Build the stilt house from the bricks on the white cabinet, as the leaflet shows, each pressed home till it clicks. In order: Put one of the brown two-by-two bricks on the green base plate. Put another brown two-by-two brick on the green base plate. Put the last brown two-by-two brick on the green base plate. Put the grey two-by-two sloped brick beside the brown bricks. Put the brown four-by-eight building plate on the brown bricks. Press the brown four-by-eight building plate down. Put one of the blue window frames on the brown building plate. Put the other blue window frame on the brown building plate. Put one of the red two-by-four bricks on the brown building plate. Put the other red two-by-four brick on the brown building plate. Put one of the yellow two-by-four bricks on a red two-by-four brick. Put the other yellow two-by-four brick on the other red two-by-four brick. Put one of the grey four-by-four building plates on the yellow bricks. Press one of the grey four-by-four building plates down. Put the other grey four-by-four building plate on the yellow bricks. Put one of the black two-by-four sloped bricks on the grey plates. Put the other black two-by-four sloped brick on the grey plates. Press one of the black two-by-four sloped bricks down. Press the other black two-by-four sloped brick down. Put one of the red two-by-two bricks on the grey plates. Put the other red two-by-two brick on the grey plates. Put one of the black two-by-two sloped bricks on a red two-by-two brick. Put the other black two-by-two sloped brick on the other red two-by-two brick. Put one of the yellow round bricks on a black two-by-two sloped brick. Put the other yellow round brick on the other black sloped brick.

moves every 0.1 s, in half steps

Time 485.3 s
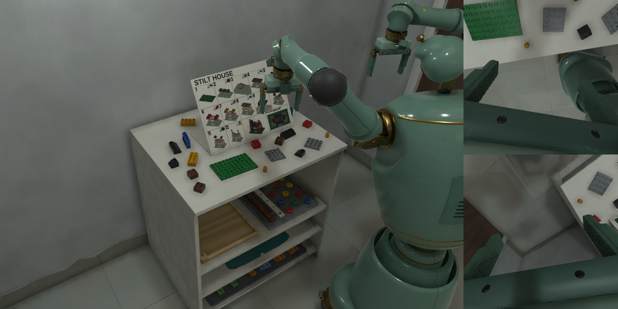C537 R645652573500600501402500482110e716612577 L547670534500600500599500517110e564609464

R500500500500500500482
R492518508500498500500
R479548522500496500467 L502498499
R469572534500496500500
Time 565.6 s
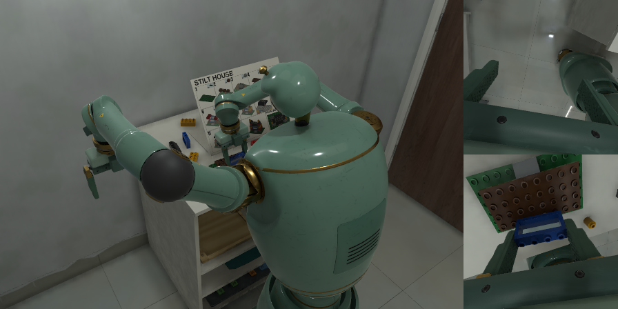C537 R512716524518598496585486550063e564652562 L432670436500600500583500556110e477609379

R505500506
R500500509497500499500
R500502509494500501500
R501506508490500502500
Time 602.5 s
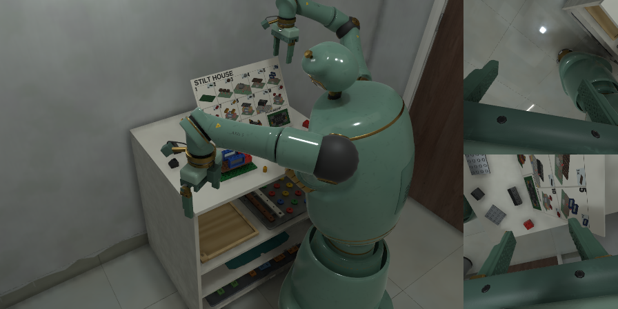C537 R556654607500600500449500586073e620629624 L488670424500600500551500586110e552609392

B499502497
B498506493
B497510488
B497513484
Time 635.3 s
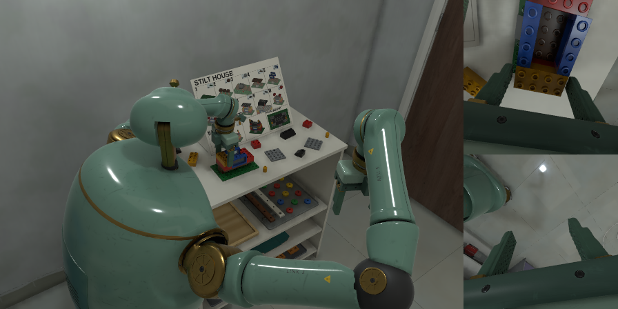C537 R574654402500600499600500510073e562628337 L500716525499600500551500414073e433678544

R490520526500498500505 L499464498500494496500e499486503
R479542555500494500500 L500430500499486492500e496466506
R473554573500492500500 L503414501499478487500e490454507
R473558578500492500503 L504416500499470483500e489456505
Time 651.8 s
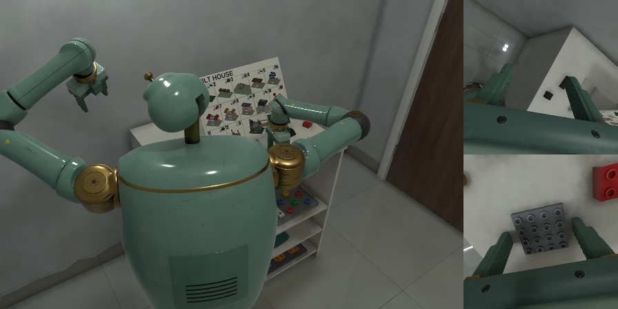C537 R551730550501600501461500592081e602662501 L397654518491590542561471574073e353639454

R500498500500500500460
R500498500500500500460
R500500500500500500460
R499500498500500500490
R501498497500500500490
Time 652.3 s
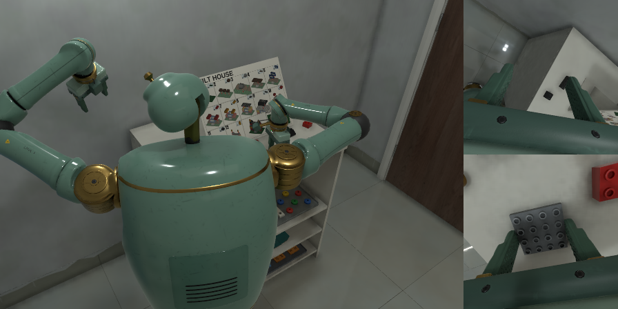C537 R550730550501600501461500592063e602662501 L397654518491590542561471574073e353639454

R501498497500500500490
hold
R500500500
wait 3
R492464497502498504500
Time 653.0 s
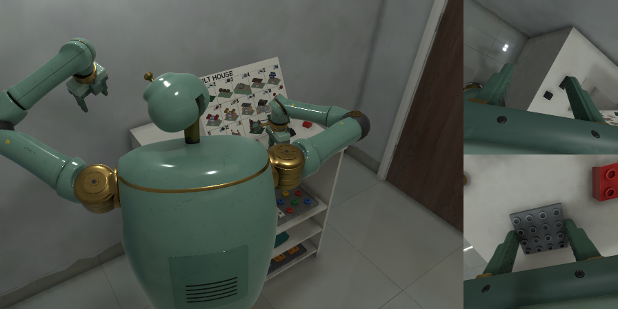C537 R551730550501600500461500592063e602662501 L397654518491590542561471574073e353639454

R481430491501496508500
R455420478502492510500
R433428468503490512500
R417438460503490512500
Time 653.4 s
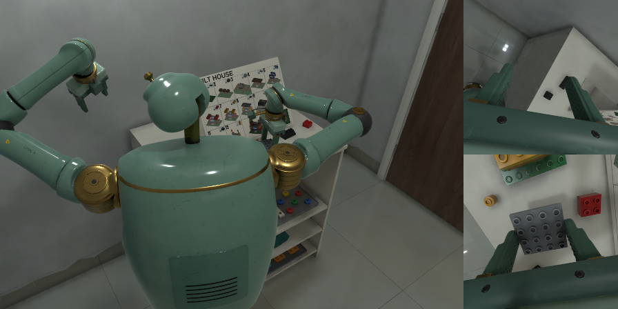C537 R542716547494600503457495590063e602658500 L397654518491590542560471574073e353639454

R409448457503490512500e481480522
R406456456504490514500e473482527
R411464458504492514500e471488528
R430484466501492513500e477494521
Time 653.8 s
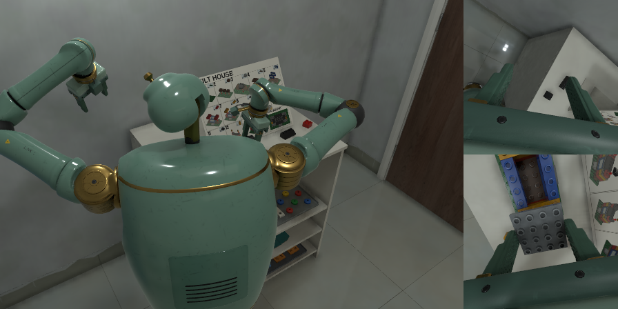C537 R521706537485599505451488586063e597655506 L397654518491590542560471574073e353639454

R450504476500494509500e483502516
R473510488e491508510
R491506495501500502500
R499500498
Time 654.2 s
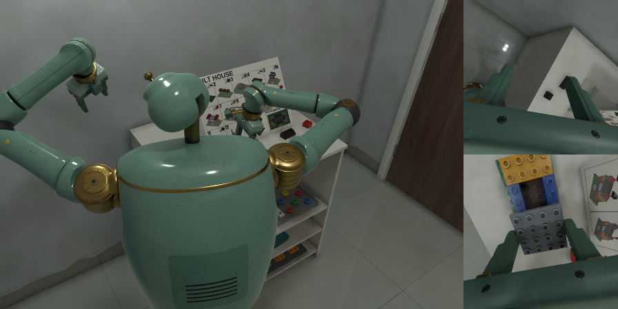C537 R516707535482598505450486585063e595655508 L397654518491590542561471574073e353639454

hold
hold
R501504502
R502510504
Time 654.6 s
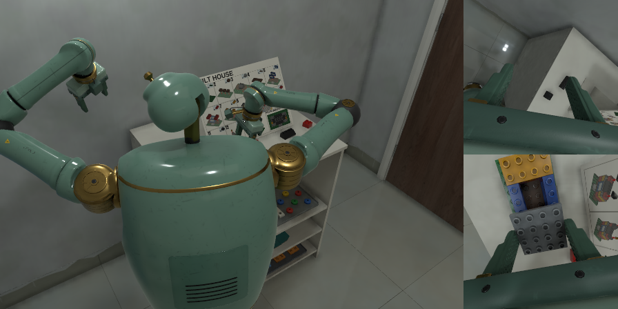C537 R516707535482598505450486585063e595655508 L397654518491590542561471574073e353639454

R501512502
R500510500
hold
R499504498
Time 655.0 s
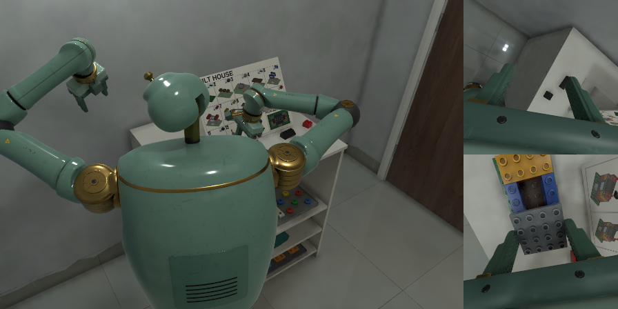C537 R517709536482598505450486585063e595656508 L397654518491590542561471574073e353639454

R497502497
R494500496
R494498501
R493500503
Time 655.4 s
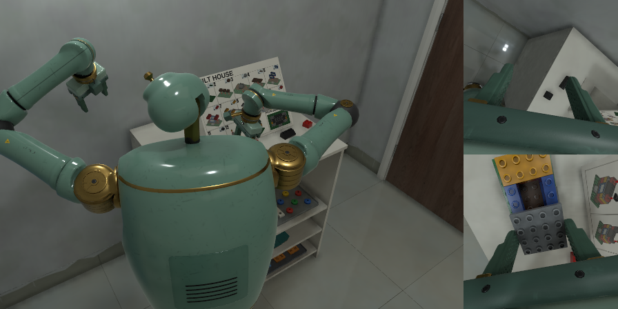C537 R515710536482598505450486585063e594656509 L397654518491590542561471574073e353639454

R493504503500500496500
R495506502500500489500
R496510502497500484500
R496512502496500480500
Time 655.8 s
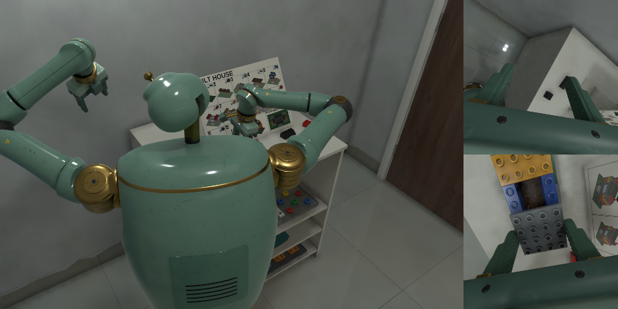C537 R514711536491600504449492585063e590655512 L397654518491590542561471574073e353639454

R498514501496500480500
R500516500497500484500
R500522500499500492500
R500526500
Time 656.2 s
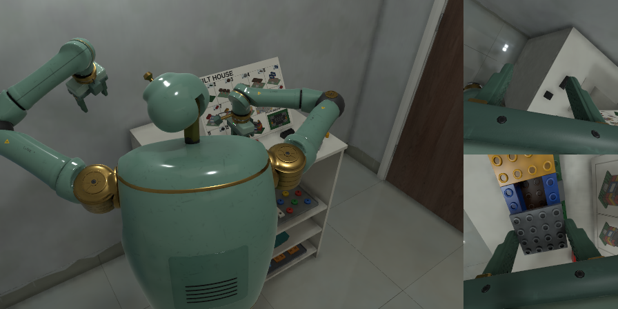C537 R514712536500600502448499585063e584653516 L397654517491590542561471574073e353639454

R500526500497500499500
hold
R502508499
R502498499
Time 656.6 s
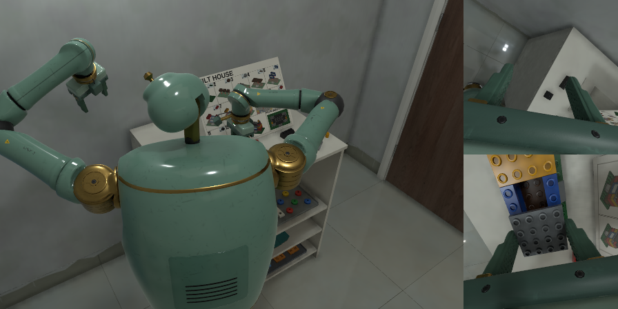C537 R514713536501600501448500585063e583653517 L397654517491590542561471574073e353639454

R502496499
hold
hold
R500496500
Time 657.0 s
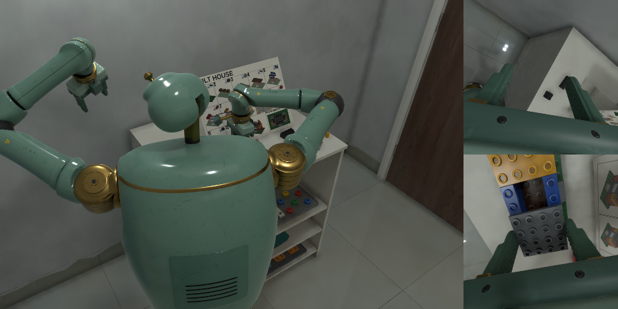C537 R514713536501600501448500585063e584653517 L397654518491590542560471574073e353639454

R500498500500500500514
R499498498500500500510
R499496498
R500482500
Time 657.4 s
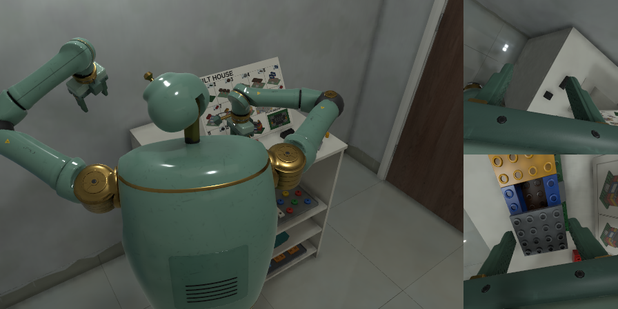C537 R514712536501600501448500585073e584653517 L397654518491590542561471574073e353639454

R500470500
R502472499
R504484500500500500465
R507498501
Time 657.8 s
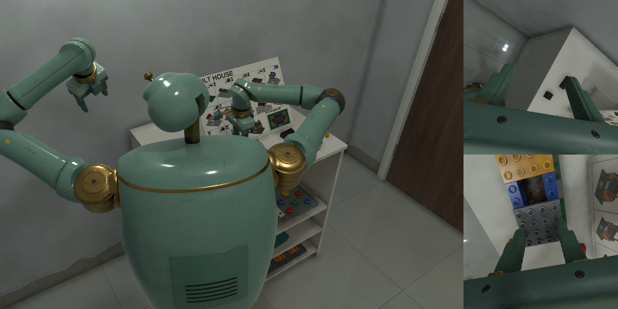C537 R515708536501600501448500585043e584650516 L397654518491590542561471574073e353639454

R505506502
R504510498
R502512499498500501500
R499520498496500502500
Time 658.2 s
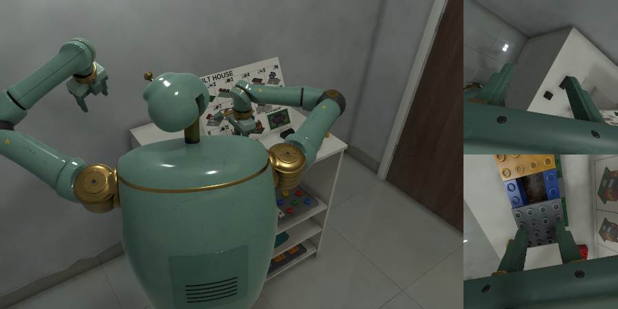C537 R515710536500600500448500585037e585652516 L397654518491590542561471574073e353639454

R499526498494500501500
R499532498489500500500
R499538498488500499500
R501536497494500492500
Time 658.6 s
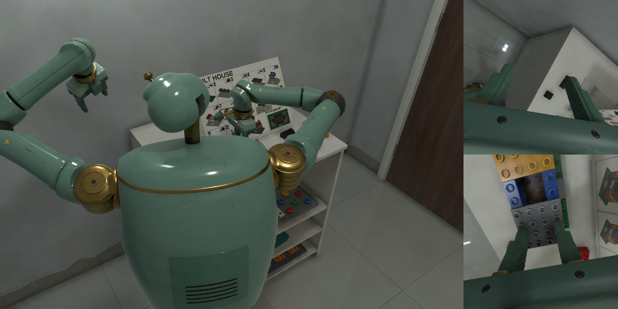C537 R515710537499600497448502586036e584652516 L397654517491590543561471574073e354639454

R501536497502500486500
R501536497510500493500
R501536497513498505500
R502536499504498514500
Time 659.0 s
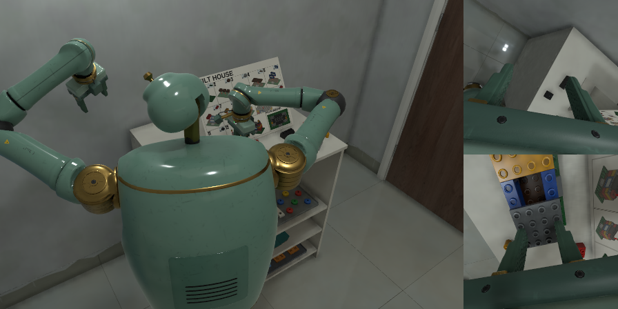C537 R515710537501600506448495585037e584652516 L397654517491590542561471574073e353639454

R502536499496500515500
R502530499492500508500
R501522497496500500500
R501506497498500495500
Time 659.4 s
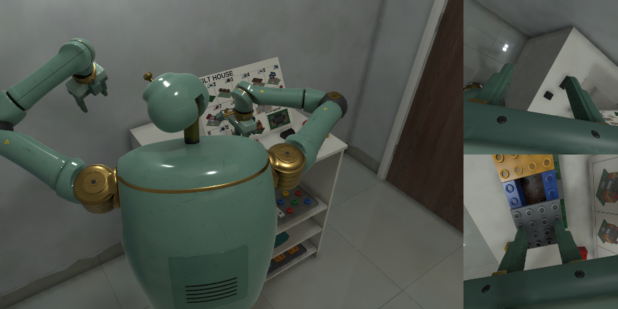C537 R515710537498600501448498585037e586653515 L397654517491590542560471574073e353639454

R501492497499500494500
R501488497
hold
hold
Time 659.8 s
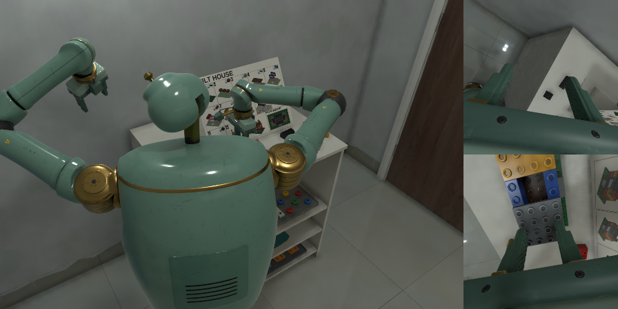C537 R516709536500600500448500585038e585651516 L397654517491590542561471574073e353639454

hold
R523486512500510500500
R549476522500520500500
R574484533500528500500
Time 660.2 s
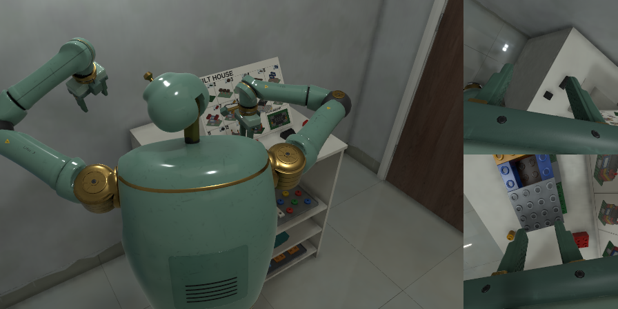C537 R522706539500600501456500590038e588651513 L397654518491590542561471574073e353639454

R586504536500530500540
R592514540500532500540
R593518542499532498536
R595516541499534498500
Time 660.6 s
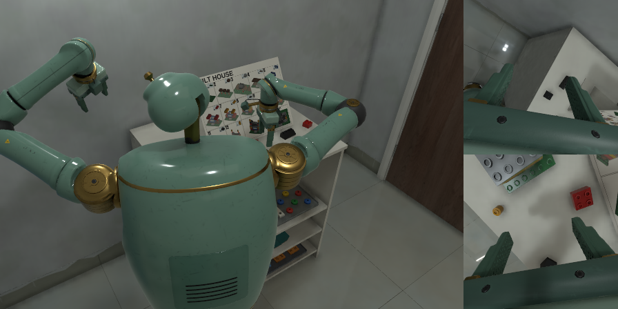C537 R541709548500600500478500598082e598653505 L397654518491590542561471574073e353639454

R595516541501534497500
R594516539502534499500
R594516539502532499500
R595518541502532499500
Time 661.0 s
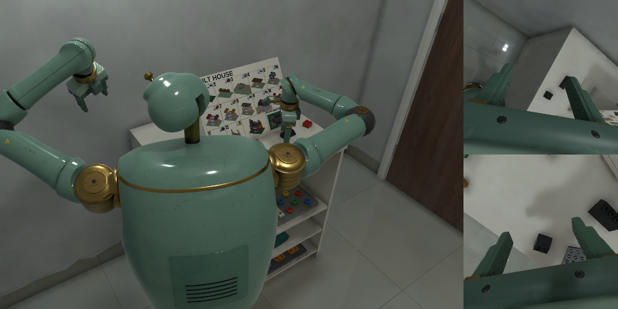C537 R561712556500600500502500600082e604656498 L397654518491590542561471574073e353639454

R595518541501532497500
R593516542499534498500
R592518540500534500500
R588520540502532499500e499504503
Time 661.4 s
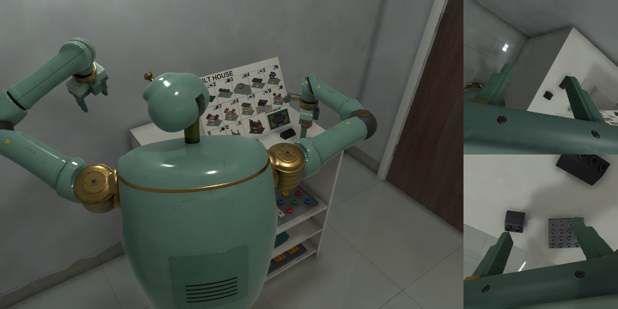C537 R581716564500600499526501597082e605658497 L397654518491590542561471574073e353639454

R582524538502530499500e493500510
R561528530501524497500
R539530518501516497500
R517522508502508499500
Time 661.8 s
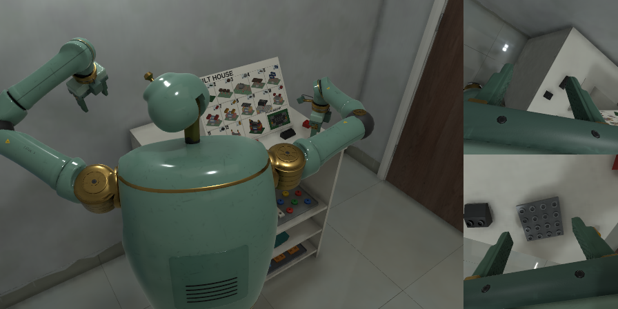C537 R592721569501600499540500592082e604659499 L397654518491590542561471574073e353639454

hold
hold
hold
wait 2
R500498500
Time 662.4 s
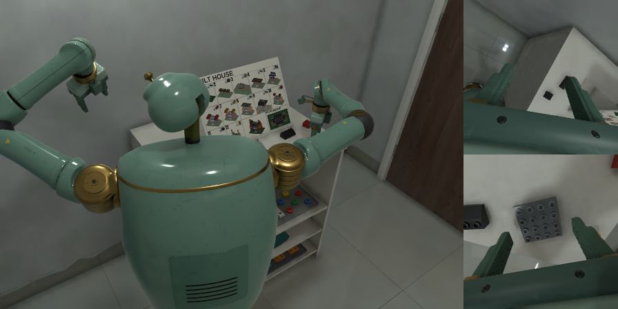C537 R592722570500600500541500591082e604660499 L397654518491590542561471574073e353639454

hold
hold
hold
R497522499
R497544497
